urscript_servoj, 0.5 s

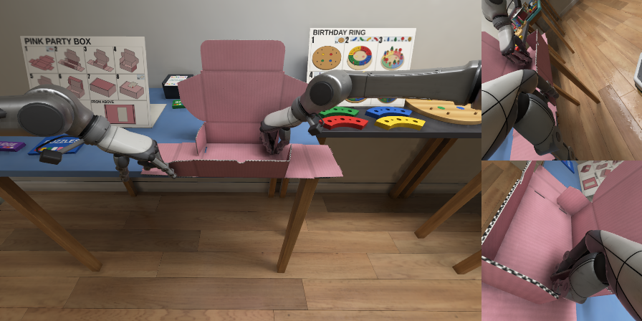R joints 93 61 -93 95 -71 39 155, 627 -100 819, 14 -8 -99, 37 93 -2, 0, tips 17 40 134, 25 53 134, 6 55 133, -11 56 131. L joints 91 90 -89 133 113 -41 -31, 501 235 827, 10 1 -99, -14 99 0, 74, tips 9 10 133, 16 -112 134, 7 -47 80, -11 -44 71. Torso joints 499. Base. Head 0 41. Camera 136 1 1206, 75 0 -66, 0 -100 0
servoj([1.6268, 1.0674, -1.6268, 1.6632, -1.2352, 0.6787, 2.7070]) # right
rq_move(255) # right
set_thumb([0.017, 0.040, 0.134]) # right
set_index([0.025, 0.053, 0.134]) # right
set_middle([0.006, 0.055, 0.133]) # right
set_ring([-0.011, 0.056, 0.131]) # right
servoj([1.5950, 1.5628, -1.5493, 2.3269, 1.9794, -0.7077, -0.5347]) # left
rq_move(74) # left
set_thumb([0.009, 0.010, 0.133]) # left
set_index([0.016, -0.112, 0.134]) # left
set_middle([0.007, -0.047, 0.080]) # left
set_ring([-0.011, -0.044, 0.071]) # left
set_torso([0.499])
set_base([0.000, 0.000, 0.0000])
set_head([-0.0012, 0.7205])

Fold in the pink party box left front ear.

servoj([1.6166, 1.0613, -1.6342, 1.6600, -1.2450, 0.6728, 2.7021]) # right
set_thumb([0.020, 0.070, 0.121]) # right
set_index([0.021, 0.038, 0.127]) # right
set_middle([0.006, 0.050, 0.131]) # right
set_ring([-0.012, 0.052, 0.129]) # right
servoj([1.6221, 1.5007, -1.5635, 2.2276, 1.9906, -0.7087, -0.4877]) # left
set_base([0.000, 0.000, 0.0002])
